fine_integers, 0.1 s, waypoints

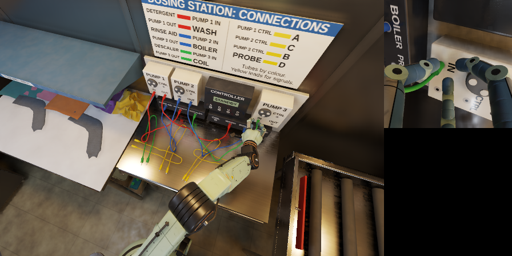R 740 -244 1105, 95 1 -30, 29 -34 89, 25, tips 0 -21 147, 18 10 146, -18 10 147. Base. Camera 199 -141 1909, 44 20 -88, 38 -93 -2
74048,-24376,110529,17202,12145,12701,2546,0,-2136,14667,1760,1018,14643,-1778,1020,14670,0,0,0

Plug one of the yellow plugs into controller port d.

71693,-22965,111629,16247,13018,10877,2647,0,-2101,14662,1805,1057,14646,-1797,1039,14647,15,-16,0
